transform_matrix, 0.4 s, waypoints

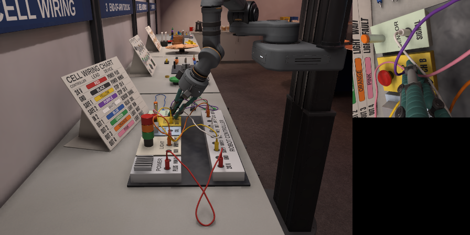R 499 114 67, 47 -27 -84, -79 -54 -27, 16. Base. Camera 459 1172 475, 3 -93 -37, -100 -2 -2
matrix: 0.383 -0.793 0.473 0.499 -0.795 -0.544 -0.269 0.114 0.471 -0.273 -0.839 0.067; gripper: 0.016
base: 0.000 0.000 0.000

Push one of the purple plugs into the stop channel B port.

matrix: 0.384 -0.793 0.473 0.498 -0.795 -0.544 -0.269 0.114 0.471 -0.273 -0.839 0.069; gripper: 0.028
